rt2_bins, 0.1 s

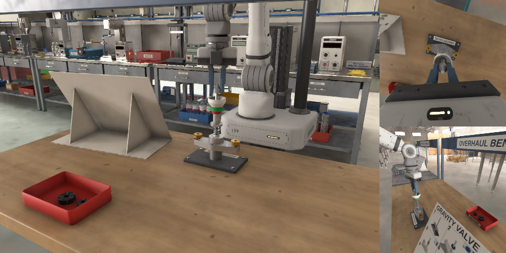R 457 14 237, 0 0 -100, -35 94 0, 20. Base. Camera 1275 421 420, -81 -50 -31, -52 85 -1

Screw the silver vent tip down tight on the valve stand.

0 128 128 128 128 128 128 173 128 128 128
